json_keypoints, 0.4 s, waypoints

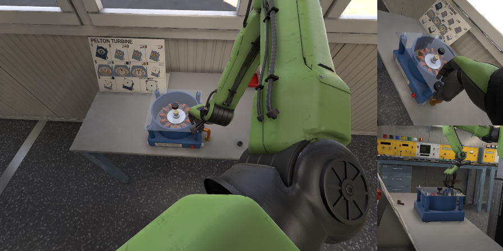R 374 -291 176, -4 -1 -100, 98 -21 -4, 35, tips 14 21 125, 24 71 125, 6 71 125, -10 42 58. Base. Head -37 57. Camera 106 -42 747, 43 -33 -84, -61 -80 0
{"arm": {"points": [379.3, -289.7, 296.1, 347.5, -285.6, 177.2, 401.0, -296.9, 175.1], "thumb": [14.0, 21.0, 124.6], "index": [23.7, 70.6, 125.4], "middle": [5.6, 71.0, 125.3], "ring": [-9.8, 41.7, 57.9]}, "base": [0.0, 0.0, 0.000], "head": [-0.651, 1.001]}

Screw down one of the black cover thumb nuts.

{"arm": {"points": [379.9, -290.5, 296.9, 344.9, -286.2, 178.4, 403.3, -296.9, 175.6], "thumb": [14.3, 19.2, 124.5], "index": [23.7, 73.9, 125.3], "middle": [6.7, 74.5, 125.2], "ring": [-9.8, 40.6, 65.8]}}
